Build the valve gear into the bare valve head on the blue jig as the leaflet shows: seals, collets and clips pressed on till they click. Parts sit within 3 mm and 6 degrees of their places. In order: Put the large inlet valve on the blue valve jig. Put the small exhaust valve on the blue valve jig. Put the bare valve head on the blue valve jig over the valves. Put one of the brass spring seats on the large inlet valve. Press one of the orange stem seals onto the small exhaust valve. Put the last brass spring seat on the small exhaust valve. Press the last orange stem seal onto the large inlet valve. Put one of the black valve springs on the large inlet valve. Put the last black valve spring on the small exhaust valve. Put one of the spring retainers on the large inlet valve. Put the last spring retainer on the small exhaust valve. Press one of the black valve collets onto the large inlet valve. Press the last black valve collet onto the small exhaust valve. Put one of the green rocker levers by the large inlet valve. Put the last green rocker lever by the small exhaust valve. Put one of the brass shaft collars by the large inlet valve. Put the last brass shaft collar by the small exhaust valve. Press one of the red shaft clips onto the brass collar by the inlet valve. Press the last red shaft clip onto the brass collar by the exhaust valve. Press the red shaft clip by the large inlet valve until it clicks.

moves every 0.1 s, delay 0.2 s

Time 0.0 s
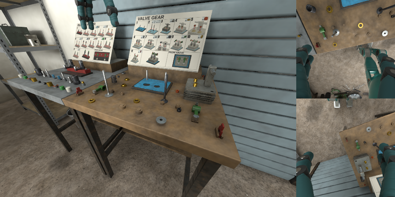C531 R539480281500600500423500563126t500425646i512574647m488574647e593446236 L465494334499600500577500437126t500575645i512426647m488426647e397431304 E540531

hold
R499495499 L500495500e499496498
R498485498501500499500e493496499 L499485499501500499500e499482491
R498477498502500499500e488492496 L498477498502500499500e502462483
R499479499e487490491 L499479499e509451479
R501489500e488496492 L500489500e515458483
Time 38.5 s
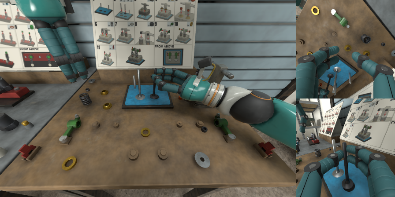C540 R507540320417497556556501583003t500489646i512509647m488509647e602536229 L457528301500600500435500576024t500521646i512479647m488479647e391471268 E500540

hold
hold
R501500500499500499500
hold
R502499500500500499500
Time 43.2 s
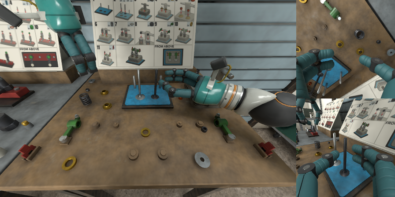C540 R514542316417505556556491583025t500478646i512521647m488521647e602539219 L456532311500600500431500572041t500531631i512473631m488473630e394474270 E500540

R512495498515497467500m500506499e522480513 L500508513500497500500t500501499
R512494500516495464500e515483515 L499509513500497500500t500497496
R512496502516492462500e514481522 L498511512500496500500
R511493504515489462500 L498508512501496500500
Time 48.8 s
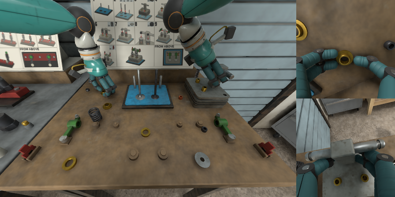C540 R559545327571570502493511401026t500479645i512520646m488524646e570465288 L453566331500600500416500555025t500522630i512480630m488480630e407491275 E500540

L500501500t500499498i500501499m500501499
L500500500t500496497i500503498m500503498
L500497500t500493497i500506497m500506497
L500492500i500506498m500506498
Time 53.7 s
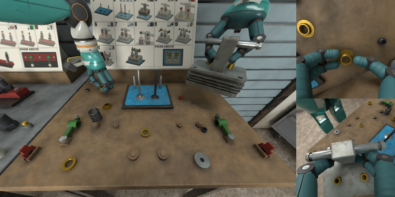C540 R546523313454571447432510573025t500480645i512520646m488524647e602460276 L453560331500600500416500555024t500522629i512482631m488482631e406488275 E500540

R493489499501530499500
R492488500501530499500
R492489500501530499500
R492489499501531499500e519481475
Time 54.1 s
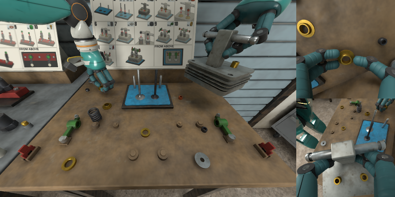C540 R542519313434572476476511597025t500480645i512520646m488524647e616457265 L453560331500600500416500555024t500522629i512482631m488482631e406488275 E500540

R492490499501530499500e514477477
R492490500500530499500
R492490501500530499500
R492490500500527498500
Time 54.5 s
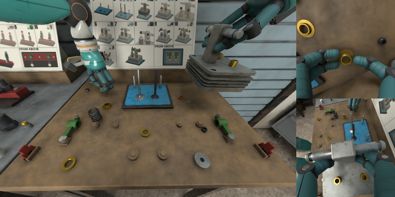C540 R539517314430572503515510598025t500480645i512520646m488524647e623449255 L453560331500600500416500555024t500522629i512482631m488482631e406488275 E500540

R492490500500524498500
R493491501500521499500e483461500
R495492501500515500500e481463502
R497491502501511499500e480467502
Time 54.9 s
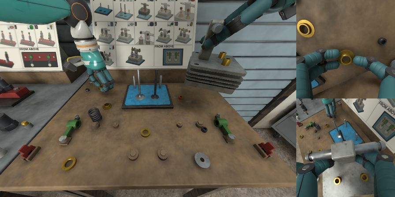C540 R535516314437572529552510585025t500480645i512520646m488524647e620437253 L453560331500600500416500555024t500522629i512482631m488482631e406488275 E500540

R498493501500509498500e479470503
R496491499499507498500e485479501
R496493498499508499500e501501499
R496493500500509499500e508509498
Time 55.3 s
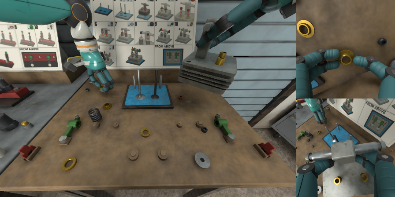C540 R534514315443572539564510576025t500480645i512520646m488524647e612425254 L453560331500600500416500555024t500522629i512482631m488482631e406488275 E500540

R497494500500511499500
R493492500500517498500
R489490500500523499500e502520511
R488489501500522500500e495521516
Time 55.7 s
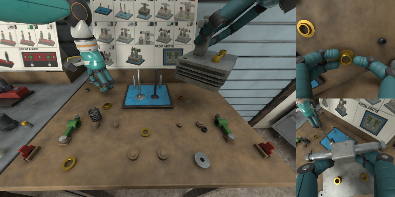C540 R533514315450573546575510565025t500480645i512520646m488524647e616432255 L453560331500600500416500555024t500522629i512482631m488482631e406488275 E500540

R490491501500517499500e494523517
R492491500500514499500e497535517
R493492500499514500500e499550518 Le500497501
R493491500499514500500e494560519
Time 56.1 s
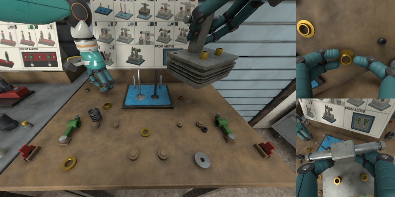C540 R529512317467573559591509540025t500480645i512520646m488524647e616445262 L453560331500600500416500555024t500522629i512482631m488482631e406488275 E500540

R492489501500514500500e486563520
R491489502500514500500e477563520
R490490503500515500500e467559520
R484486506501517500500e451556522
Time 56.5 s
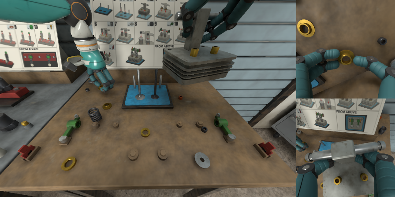C540 R526511317480574564598510519025t500480645i512520646m488524647e610473270 L453560331500600500416500555024t500522629i512482631m488482631e406487275 E500540

R477485508500518499500e438546523
R469483511499513500500e441522521
R464482515500506500500e452499519
R462485518e459490517
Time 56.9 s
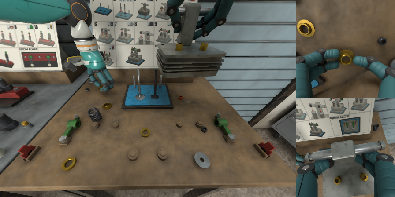C540 R520508321497574567599509495025t500480645i512520646m488524647e588492278 L453560331500600500416500555024t500522629i512482631m488482631e406487275 E500540

R463492519e464490513
R467501517e470499507
R474507513
R486511506
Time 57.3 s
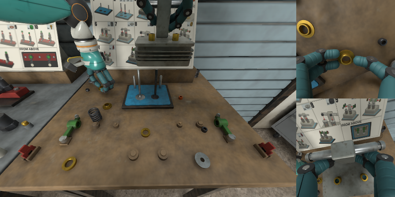C540 R504506329499573568599509492025t500480645i512520646m488523647e572490283 L453560331500600500416500555024t500522629i512482631m488482631e406487275 E500540

R494506502
R498500499
hold
hold
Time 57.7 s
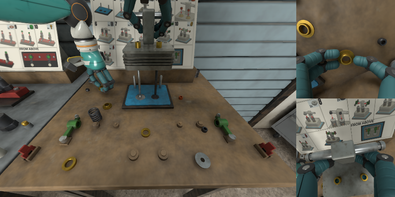C540 R499511332499573568599509492025t500480645i512520646m488523647e569493283 L453560331500600500416500555024t500522629i512482631m488482631e406487275 E500540

R500495498498500500500
hold
R500496498
R499497497
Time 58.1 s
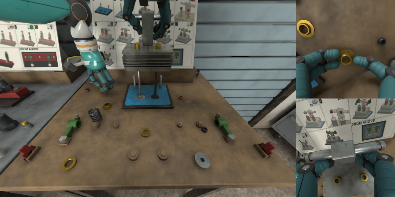C540 R499511332499574568599509492025t500480645i512520646m488523647e569493283 L453560331500600500416500555024t500522629i512482631m488482631e406487275 E500540

R499499497498500500500
R499501497 Lt500492496i500505498m500505498
R500504497498499500500
R500506497
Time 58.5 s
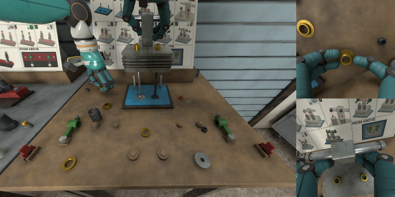C540 R498513332499574567599509492025t500480645i512520646m488523647e569494283 L453560331500600500416500555024t500522629i512482631m488482631e406487275 E500540

R500507498
R499508498
R500509498e498514495
R500510498
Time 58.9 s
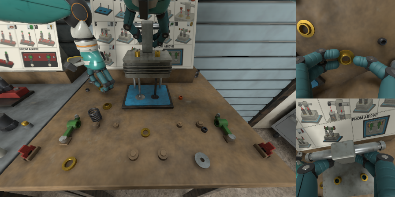C540 R498517332498574567599509493025t500480645i512520646m488523647e570497282 L453560331500600500416500555024t500522629i512482631m488481631e406487275 E500540

R500509498
R500507498e498513494
R500507498e497515492
R499508498e497513493
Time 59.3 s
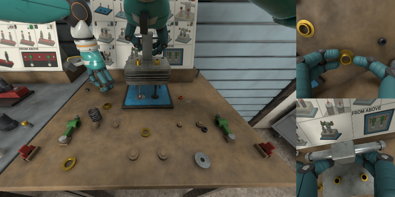C540 R498523332498574567599509493025t500480645i512520646m488523647e569503279 L453560331500600500416500555024t500522629i512481631m488481631e406487275 E500540

R499508498e498511494
R500510498e498512494
R500510498e498512494
R500508498e498511493
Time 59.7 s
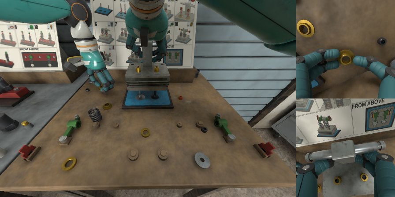C540 R498529332498574567599509493025t500480645i512520646m488523647e568510275 L453560331500600500416500555024t500522629i512481631m488481631e406487275 E500540

R499508498e498511493
R500508498e497510493
R500508498e497510493
R500506498e497509493
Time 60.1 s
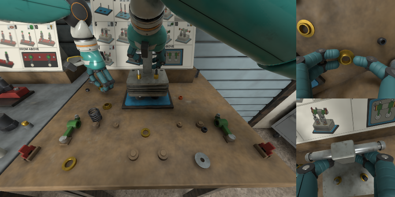C540 R498535332498574567599509493025t500480645i512520646m488523647e567515272 L453560331500600500416500555024t500522629i512481631m488481631e406487275 E500540

R499506498e497509494
R500505498e497509494
R500503498e497508494
R499502498e496507494
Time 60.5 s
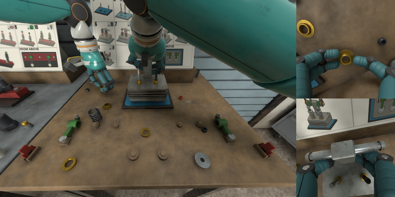C540 R498539332498574567599509493025t500480645i512520646m488523647e566520269 L453560331500600500416500555024t500522629i512481631m488481631e406487275 E500540

R499501498e496506495
R500500498e496506495
R500501498
hold
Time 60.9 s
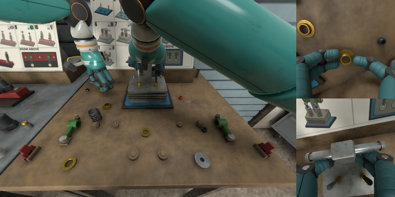C540 R498541332498574567599509493025t500480645i512520646m488523647e564523266 L453560331500600500416500555024t500522629i512481631m488481631e406488275 E500540

hold
R500502499499500500500t500518493i500486495m500485495e498503498
R500500499t500501500i500499500m500499500e496505497
R500499499t500498500i500501500m500501500e494505496
Rt500497500i500502500m500503500e494505496
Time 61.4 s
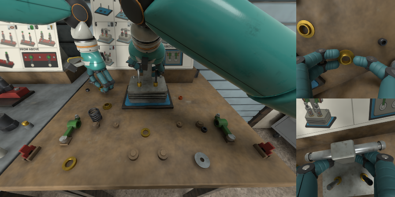C540 R498541332498574568599509493026t500479645i512521646m488524647e563524265 L453560331500600500416500555024t500522629i512481631m488481631e406488275 E500540

R501499498t500497500i500503500m500503500
R502498496t500492500i500508500m500507500
R503495493t500483500i500517500m500514500
R503492490m500512500
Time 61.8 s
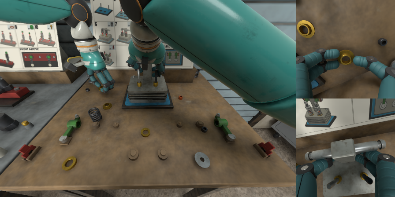C540 R498540331498574567599509493033t500475645i512524647m488527647e562526264 L453560331500600500416500555024t500522629i512481631m488481631e406488275 E500540

R503489488
R503486488
R502483490
R500480492
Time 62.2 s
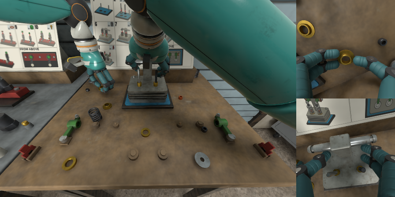C540 R500537327498574567599509493062t500460645i512539647m488539647e563526263 L453560331500600500416500555024t500522629i512481631m488481631e406488275 E500540

R498477495500499499500
R499477498499497497500e496487512
R502479498498492492500e502483515
R506483497497486487500e509481516
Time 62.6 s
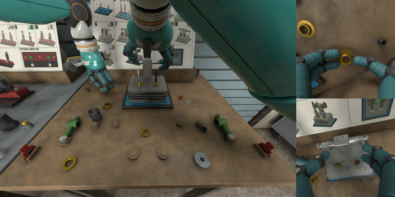C540 R500528324498575567599508494064t500459645i512540647m488540647e561523266 L453560331500600500416500555024t500522629i512481631m488481631e406488275 E500540

R510489495496480483500e517478516
R512494494495477481500e521479514
R513497495495475481500e521481510
R512500495495475481500e524477511
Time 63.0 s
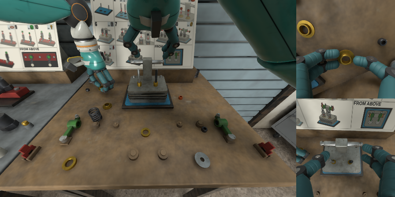C540 R503522322499578563598487517064t500459645i512540647m488540647e567514273 L453560331500600500416500555024t500522629i512481631m488481631e406487275 E500540

R511499495495474481500e528465515
R511500495495474482500e530455517
R511500496495474483500e528453514
R511500495494474483500e521462508
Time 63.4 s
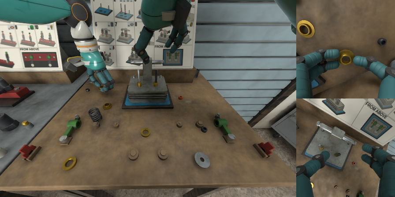C540 R508522320499582557576464553064t500459645i512540647m488540647e579500279 L453560331500600500416500555024t500522629i512481631m488481631e406488275 E500540

R510500495494473483500e515474503
R510501496494472484500
R510501496495472485500
R509500496495473485500
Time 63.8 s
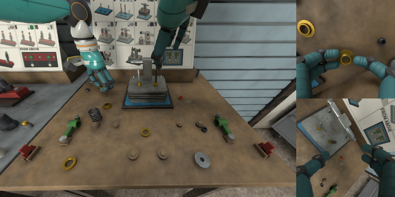C540 R512523318499586551538453580064t500459645i512540647m488540647e586488281 L453560331500600500416500555024t500522629i512481631m488481631e406488275 E500540

R509500496495473486500
R508501496495473487500
R509501496495472487500
R509501496495471487500 L501499500
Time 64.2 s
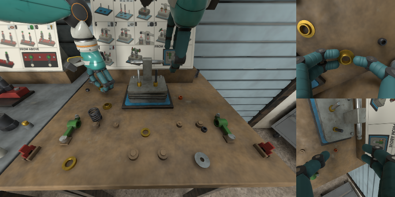C540 R517523316499590544493456589064t500459645i512540647m488540647e591482281 L453560331500600500416500555024t500522629i512481631m488481631e406487275 E500540

R509501496495471487500 L502493500
R509501497495471488500 L506486498
R509501497495470489500e509486497 L513476496500501500500
R509501496495470489500 L520468494
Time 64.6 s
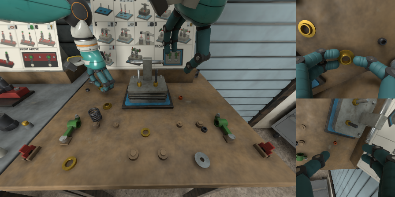C540 R520524314500593538448468579064t500459645i512540647m488540647e595477280 L454558331500600500416500555024t500522629i512481631m488481631e406486275 E500540

R509501495495470490500 L527464493500501501500
R509502496494469490500 L532465491500502501500
R509501496494469491500 L537466490500503500500
R509501496495469492500 L540467489500502500500
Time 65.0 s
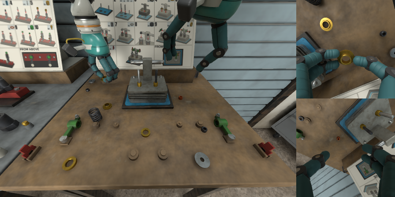C540 R524525312499595530414484549064t500459645i512540647m488540647e598473278 L464545328499600500417499556024t500522629i512481631m488481631e410480279 E500540

R509502495495469492500 L541469488500502500500
R510501496495469493500 L540473488500502501500
R510501496495469493500 L536481489e526488508
R510501495495468494500 L531490491500501500500e523492506
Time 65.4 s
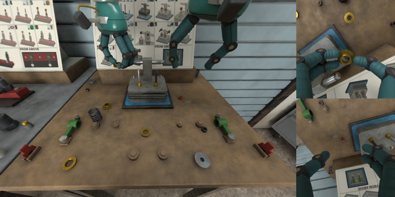C540 R528526310499597523400498506064t500459645i512540647m488540647e602470277 L480531324499600501419498559024t500522629i512481631m488481631e420475283 E500540

R509502495495469495500 L520497495
R509502496495471495500 L510501497
R510502495495470496500 L504502499
R510501494495469497500
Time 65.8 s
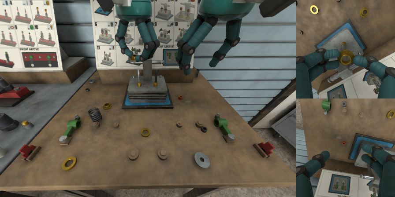C540 R533526308499599515408505460064t500459645i512540647m488540647e604469275 L492527321498600501420498560024t500522629i512481631m488481631e427473285 E500540

R511501494495468497500
R512501494495468497500
R513502493495469498500
R512501493495471499500
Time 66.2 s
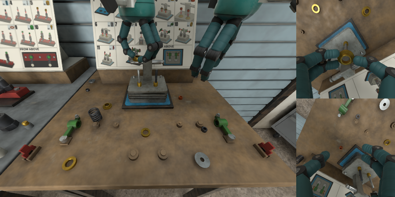C540 R537527305499600507436505423064t500459645i512540647m488540647e608468273 L493527320498600501420498560024t500522629i512481631m488481631e428473285 E500540

R510501494496477499500
R507500496498485500500
R503500498499492500500
hold
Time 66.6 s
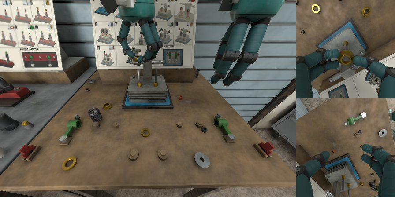C540 R542528302499600500470500405064t500459645i512540647m488540647e611468270 L492527320498600501420498560024t500522629i512481631m488481631e428473285 E500540

R500500500
hold
hold
hold
hold
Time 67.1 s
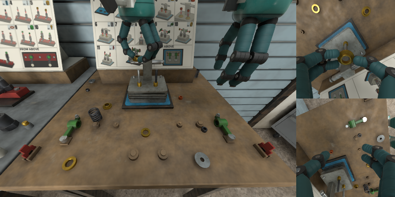C540 R543527302499600500474500403064t500459645i512540647m488540647e611468270 L492527320498600501420498560024t500522629i512481631m488481631e428473285 E500540

L500500501
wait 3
Rt500498501i500502500m500502500
Rt500490503i500510502m500510502
Rt500478503i500522502m500522502
Rt500474501i500524501m500527500
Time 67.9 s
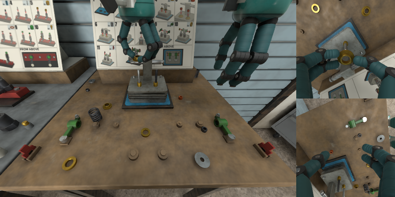C540 R543527302499600500474500403070t500456647i512543647m488543648e611468270 L492527321498600501420498560024t500522629i512481631m488481631e428473285 E500540

Rt500478498i500523498m500522498
Rt500486497i500515497m500514497
Rt500492497i500508498
Rt500496499
